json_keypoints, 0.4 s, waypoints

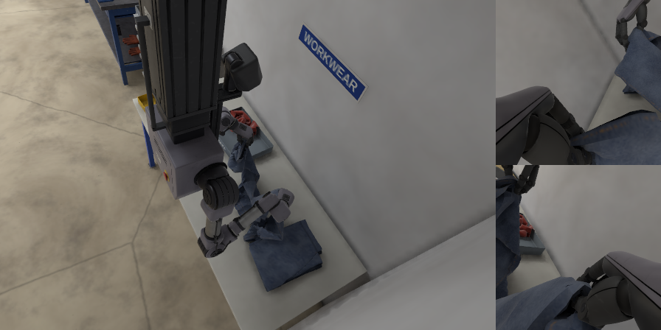R 416 -194 1099, 21 16 -97, 76 59 26, 0, tips 23 61 116, 24 82 129, 5 47 125, -13 68 122, -33 69 110. L 418 155 1122, 19 -18 -96, -70 66 -27, 2, tips 15 -32 124, 21 -49 125, 5 -49 127, -11 -45 121, -28 -48 109. Base. Camera -259 -649 2415, 39 43 -81, 86 -48 16
{"right": {"points": [391.3, -213.3, 1214.7, 408.4, -200.2, 1096.3, 423.7, -188.4, 1101.5], "thumb": [22.6, 60.9, 115.5], "index": [23.6, 81.9, 128.9], "middle": [5.0, 46.9, 125.4], "ring": [-12.7, 68.3, 121.8], "little": [-32.7, 69.4, 109.7]}, "left": {"points": [394.8, 177.0, 1237.6, 410.4, 162.6, 1119.0, 425.9, 148.0, 1124.9], "thumb": [14.6, -32.1, 124.5], "index": [20.6, -49.2, 125.3], "middle": [5.0, -49.2, 126.6], "ring": [-10.6, -45.3, 120.8], "little": [-28.2, -47.9, 109.4]}, "base": [0.0, 0.0, 0.000]}

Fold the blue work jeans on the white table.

{"right": {"points": [391.6, -213.5, 1214.3, 408.5, -200.3, 1095.8, 423.8, -188.5, 1101.0], "thumb": [19.9, 70.7, 109.1], "index": [24.0, 80.8, 129.1], "middle": [5.0, 36.0, 119.3], "ring": [-12.8, 68.3, 121.8], "little": [-32.4, 69.5, 109.7]}, "left": {"points": [396.5, 175.7, 1237.8, 411.2, 161.9, 1119.1, 425.3, 148.6, 1124.1], "thumb": [19.5, -71.0, 105.8], "index": [18.5, -28.0, 115.0], "middle": [5.0, -36.1, 119.2], "ring": [-10.8, -42.0, 119.1], "little": [-28.4, -48.6, 109.4]}, "base": [-0.6, 0.2, 0.000]}
